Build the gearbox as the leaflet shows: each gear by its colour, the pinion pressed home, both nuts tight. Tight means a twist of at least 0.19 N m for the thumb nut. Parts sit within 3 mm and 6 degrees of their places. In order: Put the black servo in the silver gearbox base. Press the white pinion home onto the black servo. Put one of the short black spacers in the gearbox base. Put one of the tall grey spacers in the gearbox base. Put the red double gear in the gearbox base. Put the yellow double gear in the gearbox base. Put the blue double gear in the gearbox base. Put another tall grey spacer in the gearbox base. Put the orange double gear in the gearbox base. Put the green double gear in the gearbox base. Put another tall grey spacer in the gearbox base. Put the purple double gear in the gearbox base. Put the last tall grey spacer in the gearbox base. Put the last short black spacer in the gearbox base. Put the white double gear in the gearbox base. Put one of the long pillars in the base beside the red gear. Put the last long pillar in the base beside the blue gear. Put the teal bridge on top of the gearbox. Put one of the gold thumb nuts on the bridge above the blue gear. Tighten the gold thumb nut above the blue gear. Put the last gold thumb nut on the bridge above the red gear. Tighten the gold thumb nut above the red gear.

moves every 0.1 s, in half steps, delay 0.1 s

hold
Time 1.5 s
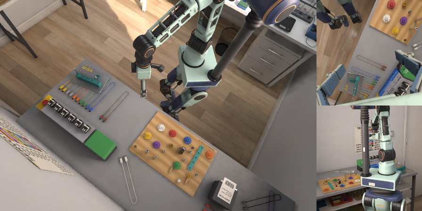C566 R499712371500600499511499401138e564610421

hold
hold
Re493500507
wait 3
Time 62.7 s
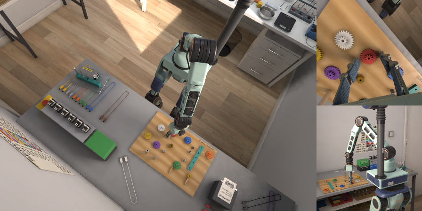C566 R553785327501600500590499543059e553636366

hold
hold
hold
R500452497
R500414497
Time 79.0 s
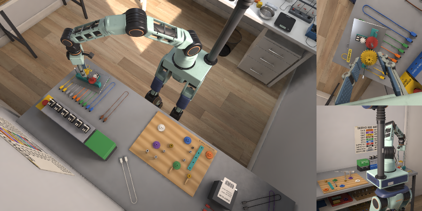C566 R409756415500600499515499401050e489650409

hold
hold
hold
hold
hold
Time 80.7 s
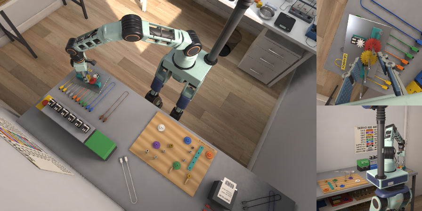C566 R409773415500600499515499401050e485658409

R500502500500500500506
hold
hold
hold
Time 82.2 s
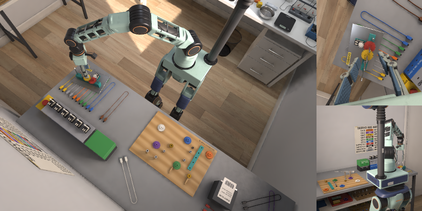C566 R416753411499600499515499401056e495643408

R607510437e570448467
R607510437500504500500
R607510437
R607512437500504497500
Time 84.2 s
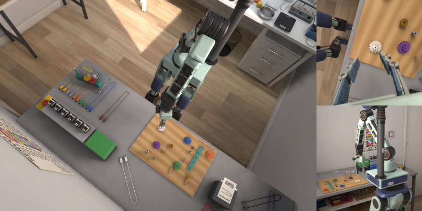C566 R534766342499600499501499400062e561623382

R605520437499504498500
R604522439499504498500
R596522445499502498500
R586522452499502498500
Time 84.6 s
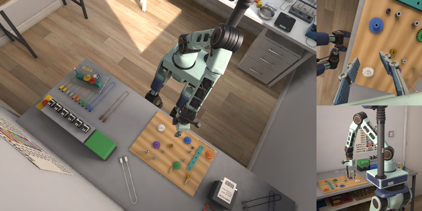C566 R557771328499600500499500400062e576629375

R568522461499502498500
R552522470499502498500
R533518481
R517514490
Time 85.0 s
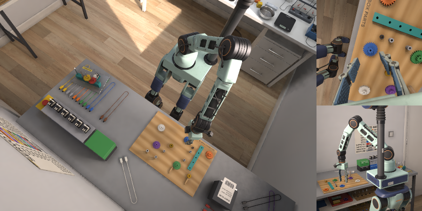C566 R573776319499600500497500400062e585635370

R506506495
hold
hold
hold
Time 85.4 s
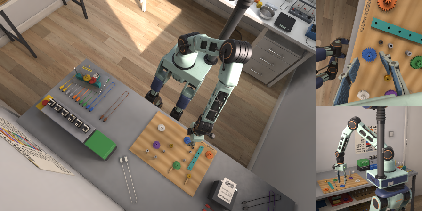C566 R575778318500600500497500400062e586637369

R497514500
R497528500
R497532500
R500524500
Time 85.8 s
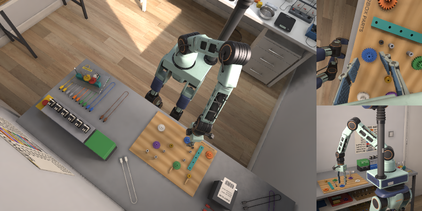C566 R575781318500600500497500400062e586639367

R500516500
R500508500
hold
hold
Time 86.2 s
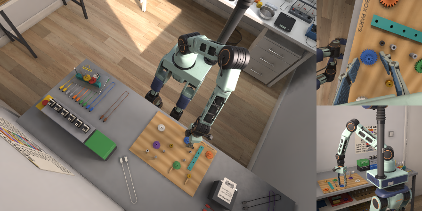C566 R575785318500600499497499400062e585641365

R500500500500500500481
hold
hold
hold
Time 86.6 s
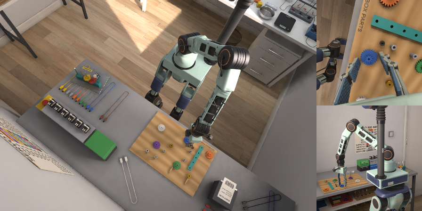C566 R575785318500600499497499400053e585641365

hold
hold
hold
R500500500500500500504
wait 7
R500454500
R502414499
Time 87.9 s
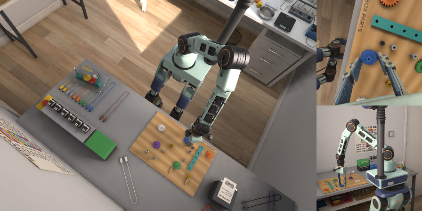C566 R575784318500600500497500400050e585641365

R503432500
R500480500
hold
hold
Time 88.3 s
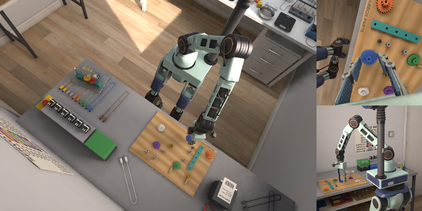C566 R575773318500600499497499400050e586634372

R492486506
R479476512
R451468528
R423468544500498500500
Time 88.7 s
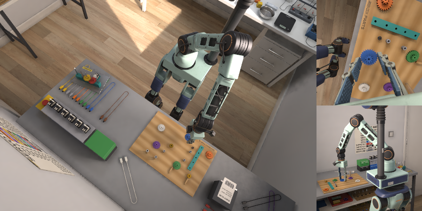C566 R572769320500600499497499400050e584632374

R403468558500496500500
R394472562
R393478563503498500500
R394482562503496500500
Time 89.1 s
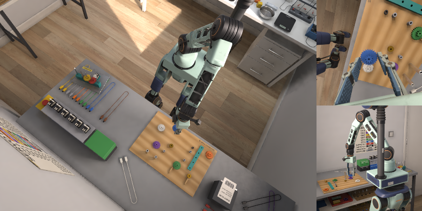C566 R550762332500600498499498400050e572624381

R391484561501496502500
R391484561501496502500
R391486561
R390488563501498502500
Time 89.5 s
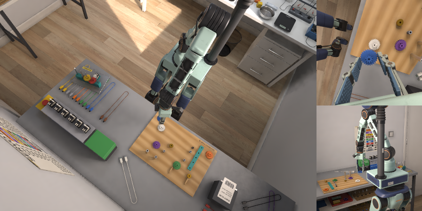C566 R526759346500600499502499400050e560619387

R393488563501496502500
R391488564
R393488563501498502500e455504510
R391490564501496502500e455508506
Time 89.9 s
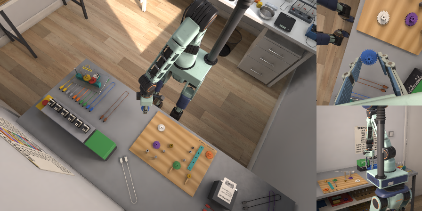C566 R502756360500600499504499400050e548618392

R391490561
R390490563501498502500
R391492564501496502500
R391492564
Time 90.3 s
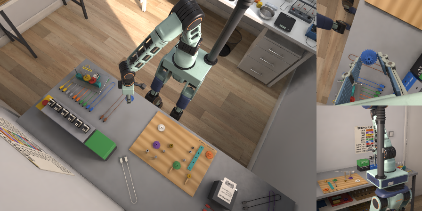C566 R478754374500600499507499400050e537620394

R393492563500498500500
R391490561500496500500
R391492561500496503500
R391494561
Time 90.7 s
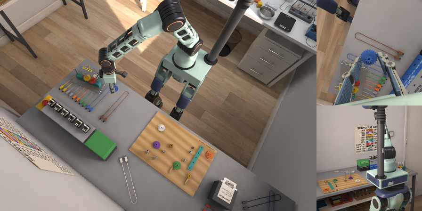C566 R454752388501600499510499400050e522625396

R390494563501498502500
R391494561501496502500
R390496563500496503500
R390498563500496503500
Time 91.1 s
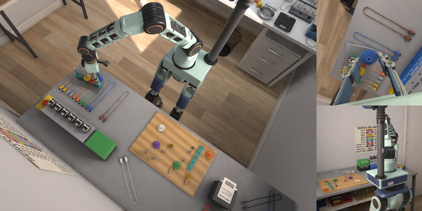C566 R429751402501600500512499401050e507635400

R397500560
R412504552500498503500
R426506541500498503500
R443510531
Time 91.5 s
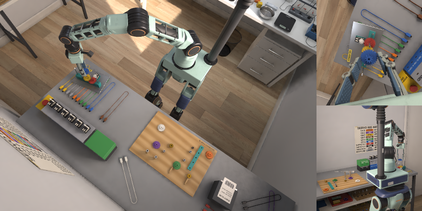C566 R408751414501600499514499401050e491648408

R464512519
R483510510
R491506504
hold
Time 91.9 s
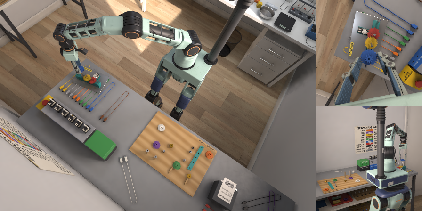C566 R401753418500600499514499401050e485656412

R500500500
R502498499500498500500
hold
R500500500
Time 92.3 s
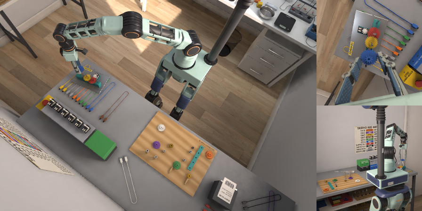C566 R401753418500600499515499401050e485657412

R500502500
R501508502
R501514502
R498514501
R498510501e497508492
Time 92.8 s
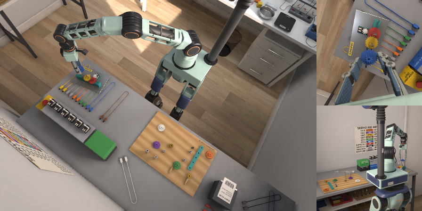C566 R401755418500600499515499401050e484657412

R500510500
R502510499
hold
hold
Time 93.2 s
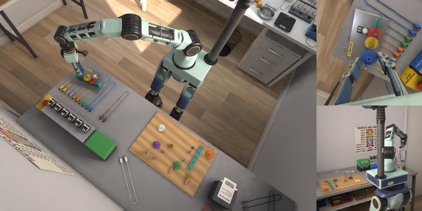C566 R401757418500600499515499401050e484658411

hold
R500510500
R500522500
R500538500
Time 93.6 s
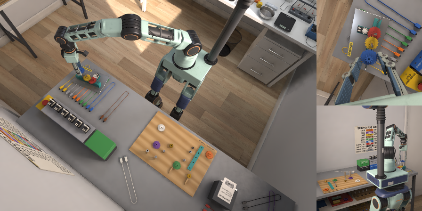C566 R401758418500600499515499401050e484659411

R500546500
R500542500
R500532500
R500520500
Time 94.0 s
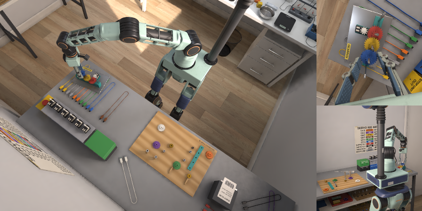C566 R401767418500600499515499401050e482663411

R500514500
R500508500
hold
hold
